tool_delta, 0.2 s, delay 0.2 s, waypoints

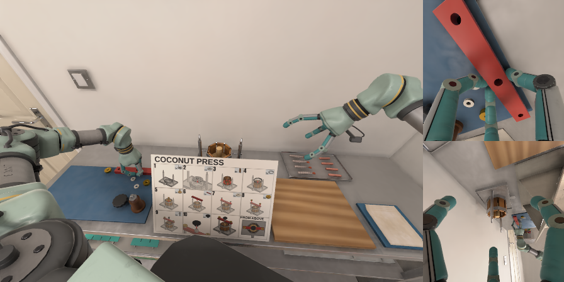R 322 353 429, -50 83 24, -75 -28 -60, 130, tips 0 -73 147, 63 36 147, -63 36 147. L -367 613 486, 0 100 0, 5 0 100, 25, tips 0 30 146, 10 -13 141, -10 -13 141. Base. Head 26 40. Camera 638, 0 65 76, 100 0 0

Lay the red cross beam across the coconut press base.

R501500499500500499499t500500499i500500500m501500500 L480501440501500500485t500479491i494512495m507511495 B500500500 E497500
